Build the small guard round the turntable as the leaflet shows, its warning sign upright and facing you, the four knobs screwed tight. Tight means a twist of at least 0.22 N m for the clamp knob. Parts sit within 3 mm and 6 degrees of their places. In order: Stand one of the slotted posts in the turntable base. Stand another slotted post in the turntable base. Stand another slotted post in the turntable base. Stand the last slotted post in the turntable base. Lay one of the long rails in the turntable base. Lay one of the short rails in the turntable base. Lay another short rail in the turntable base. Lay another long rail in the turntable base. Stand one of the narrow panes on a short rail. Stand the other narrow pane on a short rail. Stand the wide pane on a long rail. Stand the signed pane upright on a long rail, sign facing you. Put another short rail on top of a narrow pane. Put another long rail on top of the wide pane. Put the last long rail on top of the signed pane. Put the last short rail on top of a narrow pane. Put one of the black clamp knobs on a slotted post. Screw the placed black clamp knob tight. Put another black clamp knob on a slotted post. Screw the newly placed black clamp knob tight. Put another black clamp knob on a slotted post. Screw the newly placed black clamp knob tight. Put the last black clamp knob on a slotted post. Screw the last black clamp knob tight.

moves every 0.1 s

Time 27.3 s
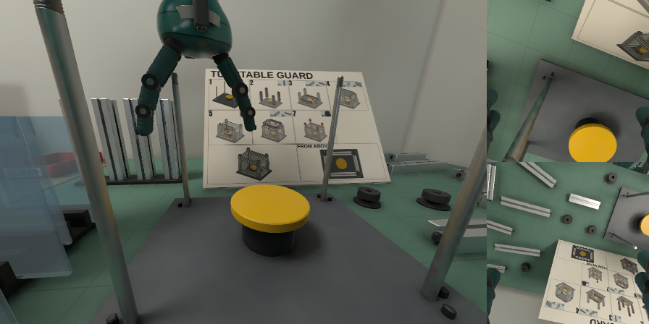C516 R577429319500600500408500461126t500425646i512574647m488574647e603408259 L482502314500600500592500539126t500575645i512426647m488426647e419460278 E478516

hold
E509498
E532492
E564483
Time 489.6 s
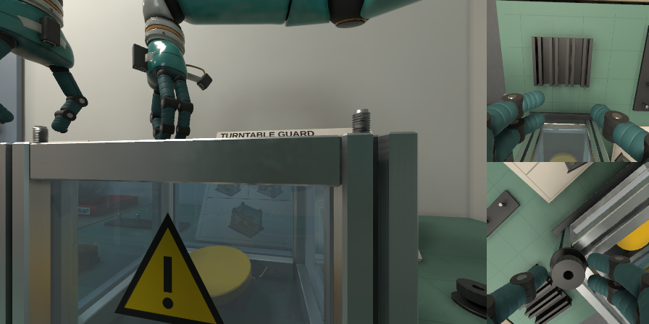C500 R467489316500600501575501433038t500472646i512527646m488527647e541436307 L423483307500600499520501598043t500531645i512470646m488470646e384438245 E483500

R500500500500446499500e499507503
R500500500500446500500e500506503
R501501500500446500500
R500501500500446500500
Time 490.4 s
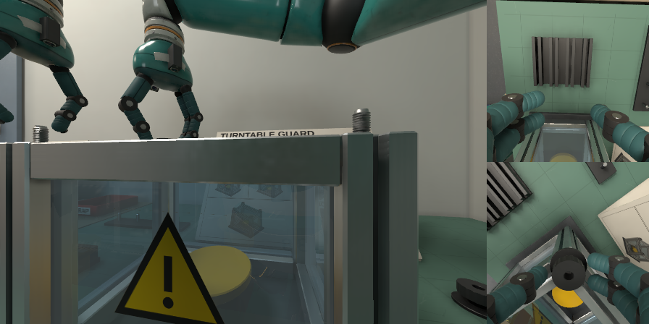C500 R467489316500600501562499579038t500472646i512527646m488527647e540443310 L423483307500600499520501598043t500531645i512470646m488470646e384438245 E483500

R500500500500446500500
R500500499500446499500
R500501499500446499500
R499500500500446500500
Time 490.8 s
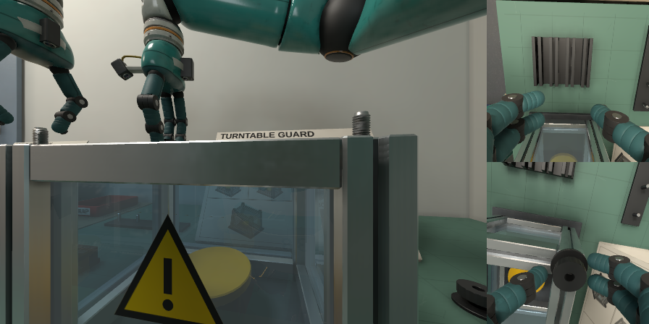C500 R466489316500600501495499600038t500472646i512527646m488527647e539446311 L423484307500600499520501598043t500531645i512470646m488470646e384438245 E483500

R500500500500452500500
R500499501500463500500
R500500500500476499500
hold
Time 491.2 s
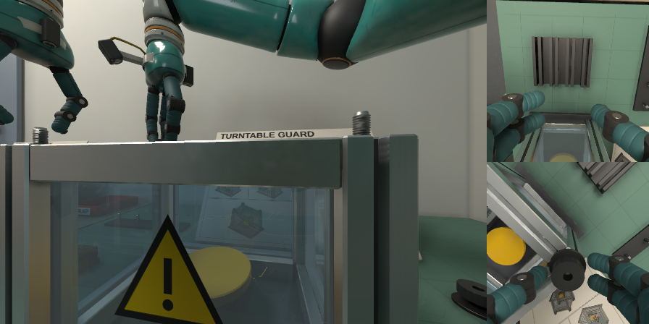C500 R466489316500600501434500575038t500472646i512527646m488527647e539449311 L423483307500600499520501598043t500531645i512470646m488470646e384438245 E483500

R500500500500498500500
hold
R500500500
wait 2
R500501500
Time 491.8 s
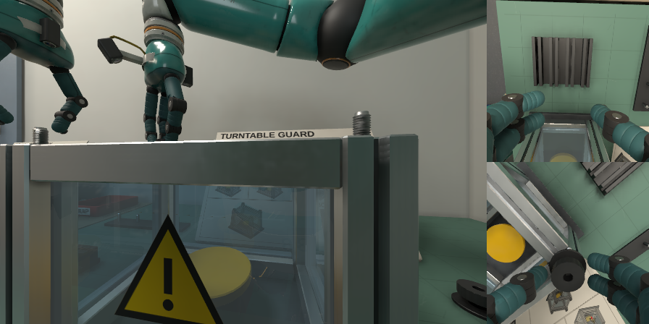C500 R466489316500600501433500574038t500472646i512527646m488527647e539449311 L423483307500600499520501598043t500531645i512470646m488470646e384438245 E483500

hold
hold
hold
Rt500506500i500496500m500495500
hold
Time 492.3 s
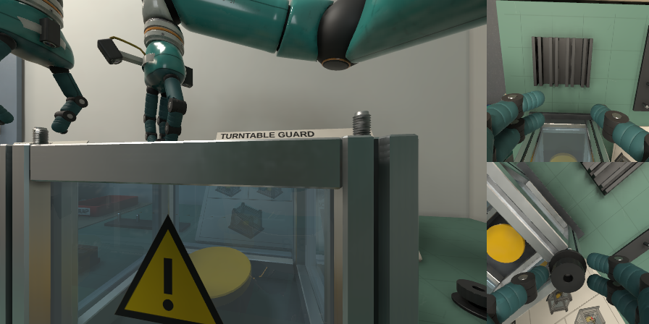C500 R466490316500600501433500574033t500475646i512525646m488525647e539449312 L423483307500600499520501598043t500531645i512470646m488470646e384438245 E483500

Ri500496500m500495500
Rt500503500i500496500m500495500
Rt500500499i500496500m500495500
Ri500496500m500498500
Ri500496501m500500499
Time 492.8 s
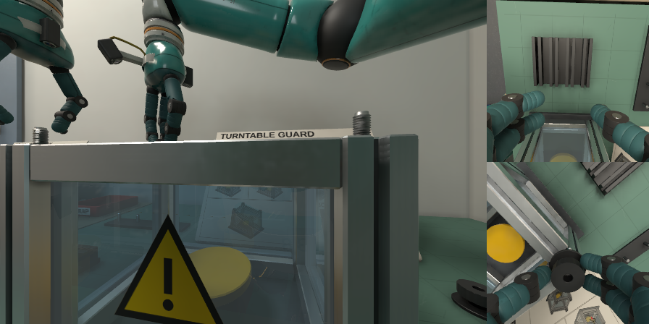C500 R466490316500600501433500574027t500476645i512519646m488520647e539449312 L423483307500600499520501598043t500531645i512470646m488470646e384438245 E483500

Ri500496500
R500500500500504500500t500500501i500495500
R500500500500510500500t500503500i500498499m500497500
R500500500500518500500t500506498i500496498m500494499
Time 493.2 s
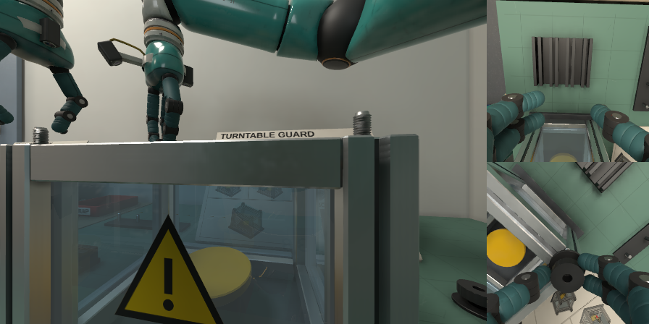C500 R466490316500600501438499579027t500476646i512518647m488521646e539449311 L423483307500600499520501598043t500531645i512470646m488470646e384438245 E483500

R500500500500526500500t500505498i500497498m500495499
R501500500500531500500t500505499i500496499m500494499e502493498
R501500500500532500500t500506499i500495499m500494499
R501500500500532501500t500507498i500494498m500493498
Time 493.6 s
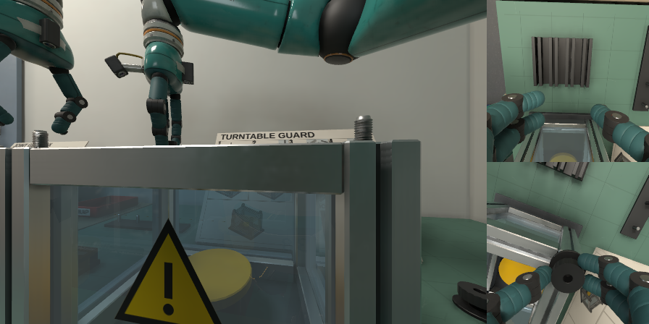C500 R469490318500600501481499598024t500478645i512517647m488520647e542447314 L426484308500600499518501598043t500531645i512470646m488470646e388438245 E483500

R501500500500532501500t500508498i500493498m500492498
R501500500500532500500t500509497i500492497m500491497
R501500499499533500500t500510497i500491497m500490497
R501500499500533500500
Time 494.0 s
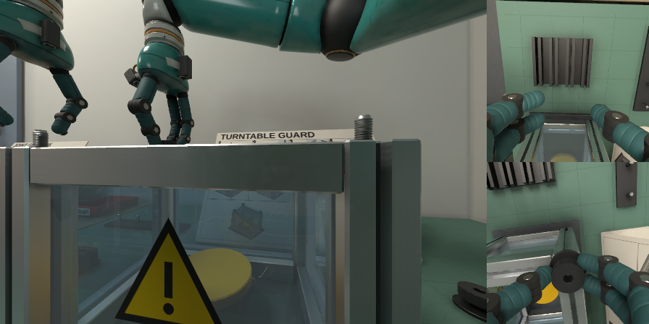C500 R469490319500600500530500595023t500478645i512517646m488519646e542446314 L426484308500600499518501598043t500531645i512470646m488470646e388438245 E483500

R501500499500532500500
R501499498500532500500
R501499498500532500500
R500500498500532501500e501492498
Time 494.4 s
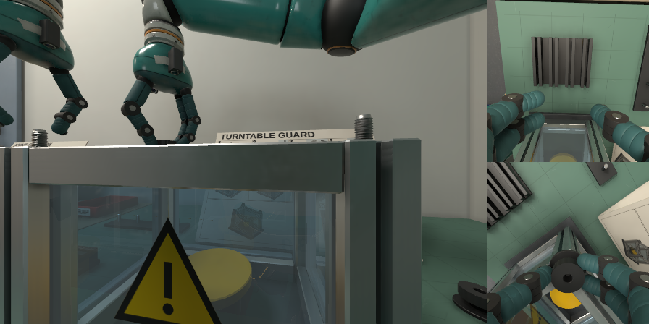C500 R469490319500600501571499570023t500478645i512517646m488519646e542444313 L426484308500600499518501598043t500531645i512470646m488470646e388438245 E483500

R500499498500532501500
R500499498500532500500
R499500498499532500500
R499500497500532501500
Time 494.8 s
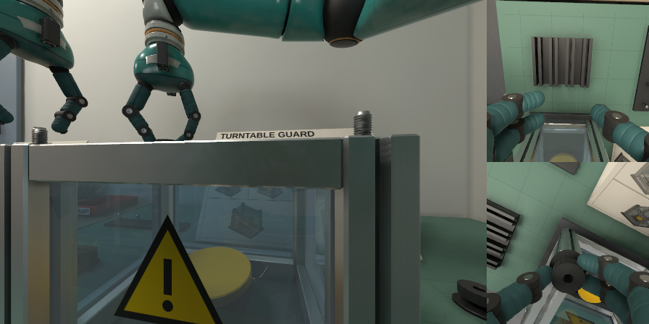C500 R467490317500600501596500527023t500478645i512517646m488519646e540441309 L423483307500600499520501598043t500531645i512470646m488470646e384438245 E483500

R499499497500532501500
R499499497500532500500
R499499497500532500500
R499499497500532501500
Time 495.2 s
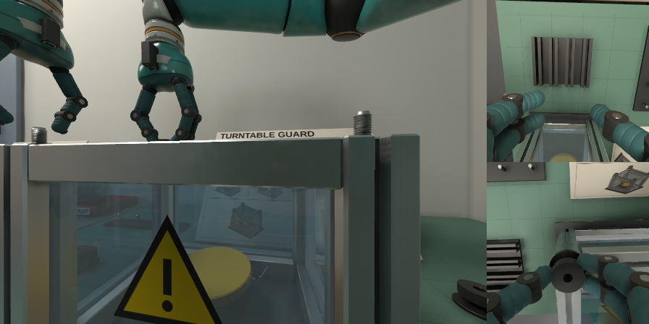C500 R467490317500600501598500478023t500478645i512517646m488519646e540439308 L423484307500600499520501598043t500531645i512470646m488470646e384438244 E483500

R498499497500532501500e500492496
R498499498500532501500e499491496
R498499498499532501500e500493497
R498499498500532501500
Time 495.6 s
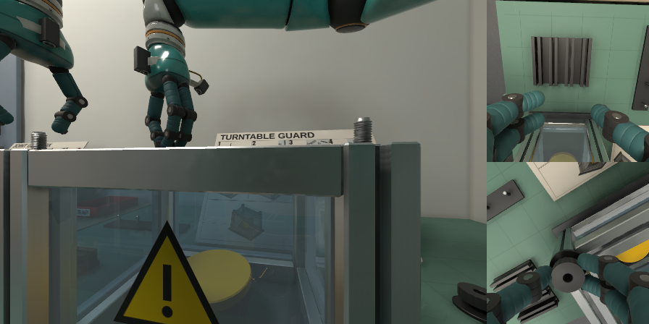C500 R470491318500600501577500436023t500478645i512517647m488519646e543437310 L426484308500600499518501598043t500531645i512470646m488470646e388438244 E483500

R498500498500532500500
R498499498500532500500
R497499498500532501500
R498500498500532501500
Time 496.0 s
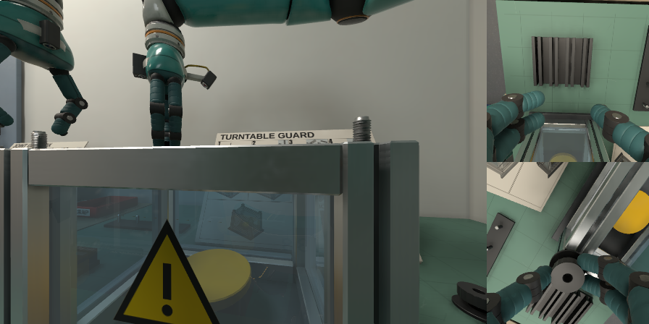C500 R469491318501600501538501408023t500478645i512517646m488519646e543435309 L426484308500600499518501598043t500531645i512470646m488470646e388438245 E483500

R498499499500532501500
R497499499500533501500i500493498
R497499499500533501500
R498499499500532501500
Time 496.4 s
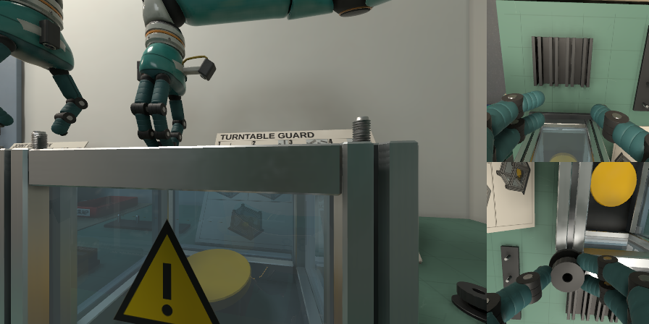C500 R469491318500600501490501400023t500478645i512517646m488518646e543432308 L426484308500600499518501598043t500531645i512470646m488470646e388438245 E483500

R498499499500532500500e498491493
R498499499500528500500
R500500500500489500500 Le500498499
Re502506505
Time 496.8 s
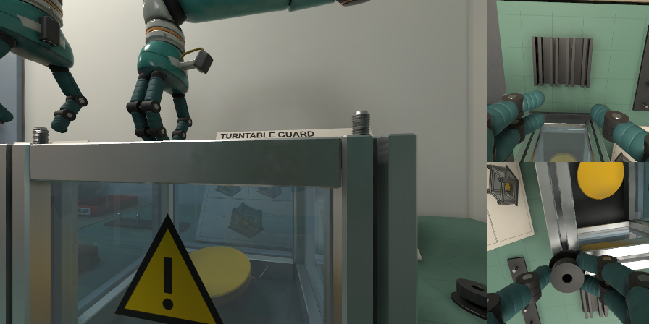C500 R467489316501600501479501402023t500477646i512516647m488518646e540429303 L423483307500600500520500598043t500531645i512470646m488470646e384438245 E483500

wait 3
Rt500513495i500491497m500490496
Rt500521491i500485494m500484493
Rt500524489i500482493m500481492
Rt500525489i500481493m500480492
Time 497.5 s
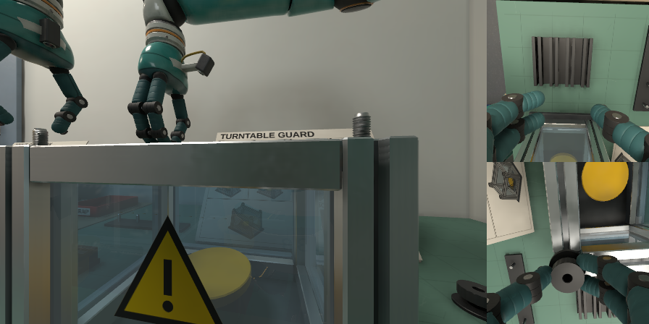C500 R469490318501600500482501402021t500478645i512516646m488517646e543431307 L426484308500600499518501598043t500531645i512470646m488470646e388438245 E483500

hold
hold
R499499500500502500500
R499499500500504500500
R499500500501504500500
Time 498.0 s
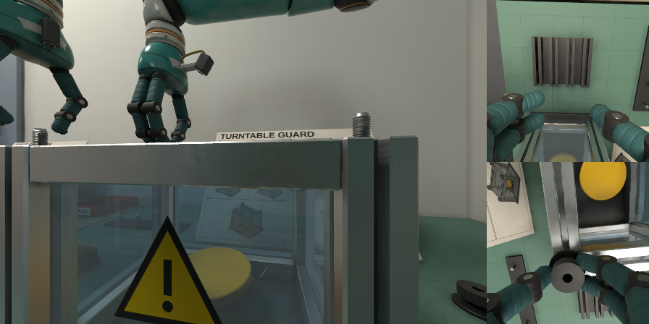C500 R469490318501600500478500402021t500478645i512516647m488518646e543431307 L426484308500600499518501598043t500531645i512470646m488470646e388438245 E483500

R499500500501504500500
R499500500500504500500
R499500500500505501500
R499500500500505501500
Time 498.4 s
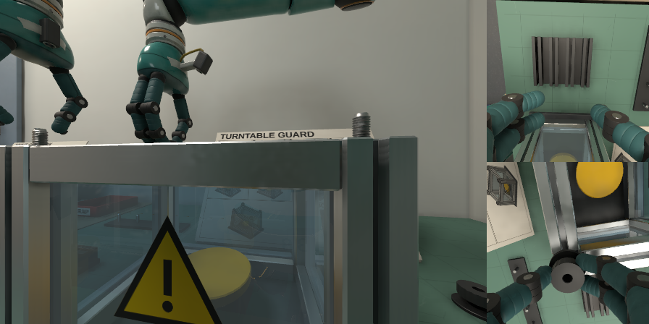C500 R469490318500600501472501404021t500478645i512516646m488518646e543431307 L426484308500600499518501598043t500531645i512470646m488470646e388438245 E483500

R500500500500505500500
R499500500500504500500
R499500500500503500500
R499500500500503500500
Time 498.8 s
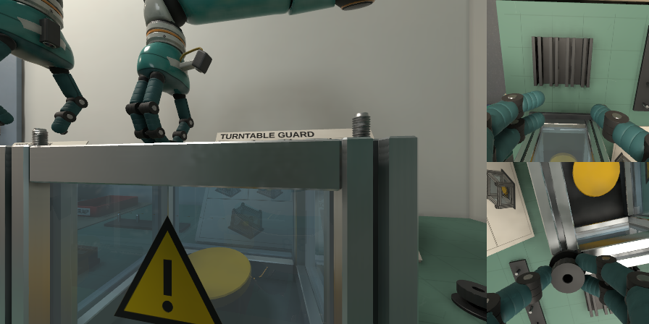C500 R469490318500600500468500405022t500478645i512515646m488518646e543430307 L426484308500600499518501598043t500531645i512470646m488470646e388438245 E483500

hold
R499500500501502500500i500483493m500479491
R499500500501503500500
R499500500500503500500
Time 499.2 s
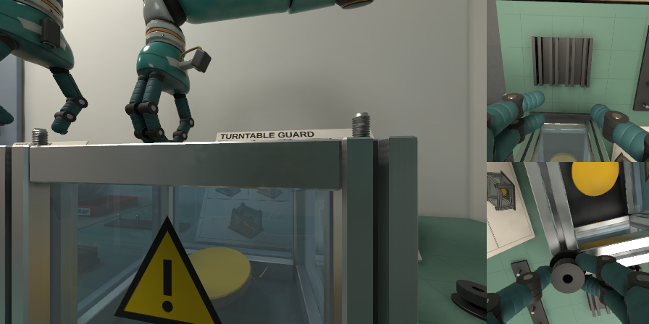C500 R469490318500600501466501406022t500478645i512515646m488518646e543430307 L426484308500600499518501598043t500531645i512470646m488470646e388438245 E483500

R499500500500503500500
hold
R499500500500502500500
R498500500500503500500
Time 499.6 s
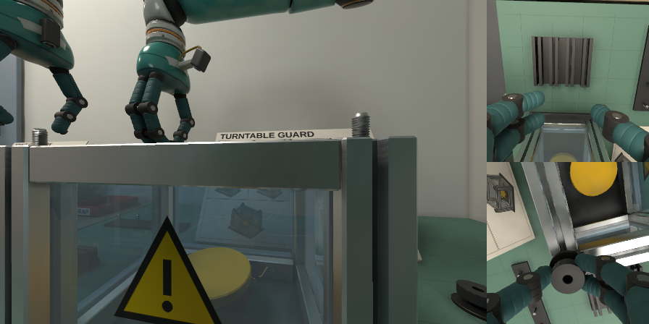C500 R470490318501600500464501407021t500478645i512515646m488518646e543430307 L426484308500600499518501598043t500531645i512470646m488470646e388438245 E483500

R498500500500503500500
R498500500500504500500
R498500501500505500500
R498499501500505500500
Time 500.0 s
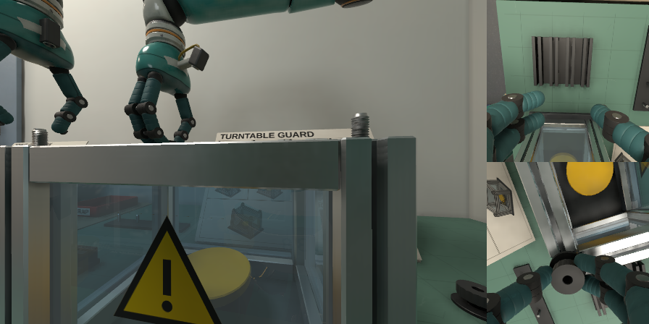C500 R470490318501600500460501408021t500478645i512514646m488519646e543430307 L426484308500600499518501598043t500531645i512470646m488470646e388438245 E483500

R498499501501505501500
R498500501501505501500i500485494m500477490
R498500501500505500500
R498500501500505500500
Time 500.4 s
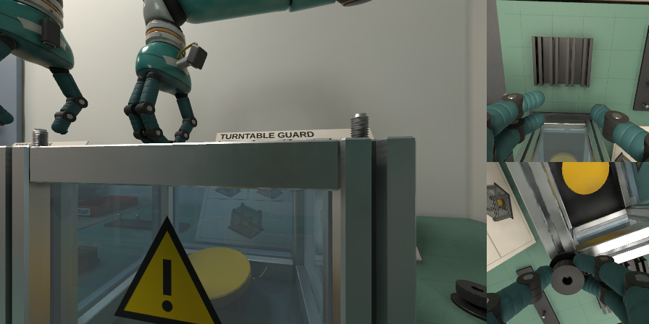C500 R470490318501600500454501411021t500478645i512513646m488519646e543429307 L426484308500600499518501598043t500531645i512470646m488470646e388438245 E483500

hold
R498500501500503500500
hold
R497500502500502501500i500487495
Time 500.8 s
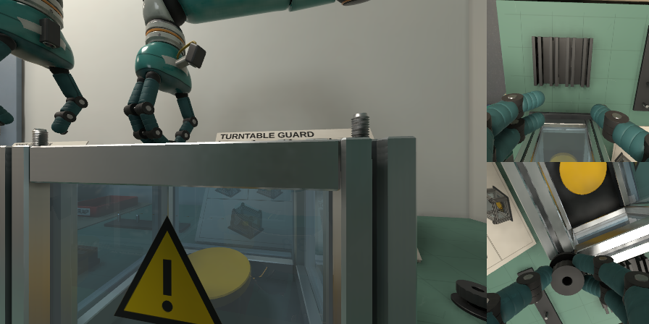C500 R470490318501600500452501413020t500478645i512513646m488519646e543429306 L426484308500600499518501598043t500531645i512470646m488470646e388438245 E483500

R497500502501503501500
hold
R497500502500502500500
R497500502500503500500
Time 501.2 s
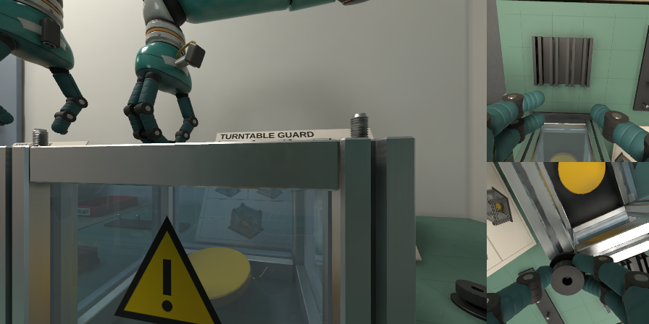C500 R470490318501600500450501414020t500478645i512513646m488519646e543429306 L426484308500600499518501598043t500531645i512470646m488470646e388438245 E483500

hold
R497499502501503501500
hold
R497499502500503500500
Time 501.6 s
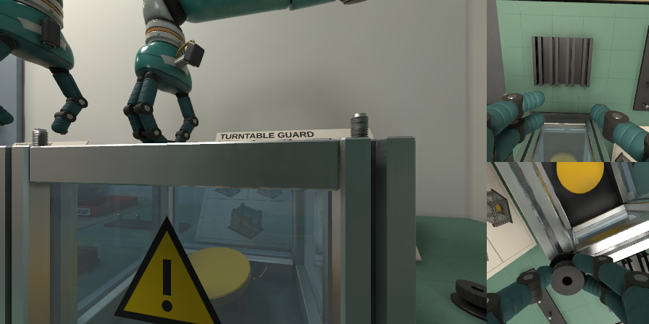C500 R470490318501600501448501415020t500478645i512512646m488519646e543429306 L426484308500600499518501598043t500531645i512470646m488470646e388438245 E483500

R497499502500503500500
hold
R497499502501503501500
hold
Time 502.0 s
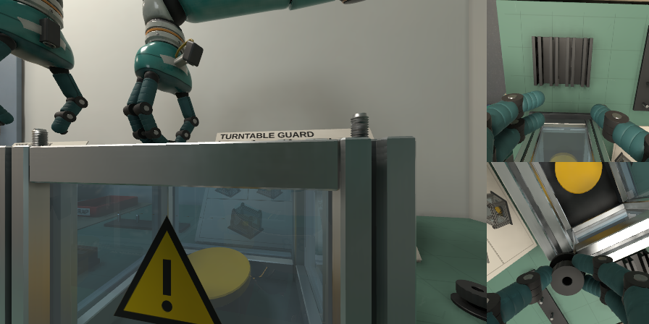C500 R470490318501600501446501416020t500478645i512512646m488519646e543429306 L426484308500600499518501598043t500531645i512470646m488470646e388438245 E483500

R497499502500503501500i500489495m500476489
R497499502500503500500
R497500502500503500500
R497500502501503501500
